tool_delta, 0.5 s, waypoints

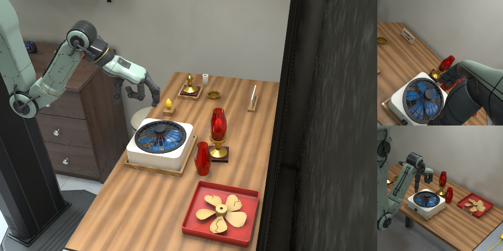R -195 677 1047, 1 100 0, 100 -1 -9, 103, tips 19 -6 149, 31 117 150, 8 116 150, -13 48 80. Base. Camera 897, -2 60 80, 100 4 0

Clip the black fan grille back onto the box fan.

R500498501500500500512t501492499i500508499m500509500r500500500
